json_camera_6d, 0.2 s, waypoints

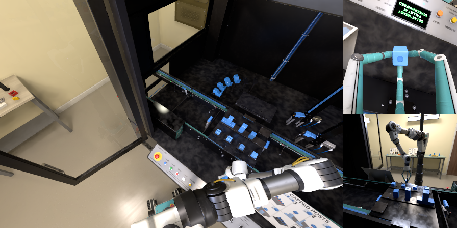R 407 484 1096, 0 57 82, -66 -62 43, 34, tips 0 -25 198, 22 14 199, -16 9 197. Base. Camera 1276, -1 -57 -82
{"arm": {"position": [0.407, 0.484, 1.096], "rotation": [-0.752, 0.545, -0.370, -0.659, -0.619, 0.427], "gripper": 0.034, "thumb": [0.000, -0.025, 0.198], "index": [0.022, 0.014, 0.199], "middle": [-0.016, 0.009, 0.197]}, "base": [0.000, 0.000, 0.000]}

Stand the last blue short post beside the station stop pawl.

{"arm": {"position": [0.433, 0.438, 1.059], "rotation": [-0.762, 0.537, -0.363, -0.648, -0.628, 0.430], "gripper": 0.019, "thumb": [0.000, -0.010, 0.194], "index": [0.004, -0.002, 0.192], "middle": [-0.003, 0.002, 0.192]}, "base": [0.000, 0.000, 0.000]}
